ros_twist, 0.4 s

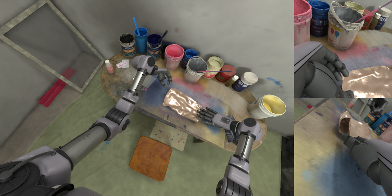R 547 -267 475, 6 20 -98, 23 95 21, 29, tips 56 104 75, 30 143 97, 5 154 102, -20 145 98, -45 124 84. L 628 75 611, -34 -64 -69, -94 29 20, 27, tips 15 -26 124, 22 -67 126, 5 -68 125, -11 -40 66, -27 -38 59. Base. Camera 216 25 1248, 39 18 -91, 42 -91 0

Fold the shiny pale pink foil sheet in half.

right_twist: {linear: {x: 0.021, y: 0.120, z: -0.001}, angular: {x: -0.01, y: -0.01, z: 0.09}}
right_gripper: {position: 0.014}
right_thumb: {thumb_x: 0.000, thumb_y: 0.000, thumb_z: 0.000}
right_index: {index_x: 0.000, index_y: 0.000, index_z: 0.000}
right_middle: {middle_x: 0.000, middle_y: 0.000, middle_z: 0.000}
right_ring: {ring_x: 0.000, ring_y: 0.000, ring_z: 0.000}
right_little: {little_x: 0.000, little_y: 0.000, little_z: 0.000}
left_twist: {linear: {x: 0.000, y: 0.000, z: 0.000}, angular: {x: 0.00, y: 0.00, z: 0.00}}
left_gripper: {position: 0.027}
left_thumb: {thumb_x: 0.000, thumb_y: 0.000, thumb_z: 0.000}
left_index: {index_x: 0.000, index_y: 0.000, index_z: 0.000}
left_middle: {middle_x: 0.000, middle_y: 0.000, middle_z: 0.000}
left_ring: {ring_x: 0.000, ring_y: 0.000, ring_z: 0.000}
left_little: {little_x: 0.000, little_y: 0.000, little_z: 0.000}
cmd_vel: {linear: {x: 0.000, y: -0.070}, angular: {z: -0.091}}
